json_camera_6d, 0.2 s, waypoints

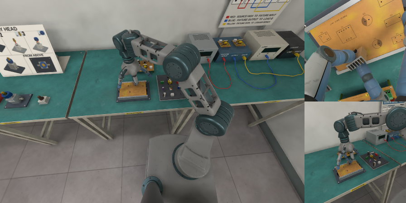R -108 -127 733, 7 53 85, -38 -77 51, 9, tips 0 -13 158, 102 0 153, 0 14 157, -103 0 153. Camera 645, 0 -51 -86
{"arm": {"position": [-0.108, -0.127, 0.733], "rotation": [-0.920, 0.361, -0.150, -0.385, -0.770, 0.509], "gripper": 0.009, "thumb": [0.000, -0.013, 0.158], "index": [0.102, 0.000, 0.153], "middle": [0.000, 0.014, 0.157], "ring": [-0.103, 0.000, 0.153]}}

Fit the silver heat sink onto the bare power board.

{"arm": {"position": [-0.107, -0.131, 0.736], "rotation": [-0.965, 0.252, -0.075, -0.253, -0.809, 0.530], "gripper": 0.000, "thumb": [0.000, -0.009, 0.156], "index": [0.102, 0.000, 0.153], "middle": [0.000, 0.007, 0.153], "ring": [-0.103, 0.000, 0.153]}}
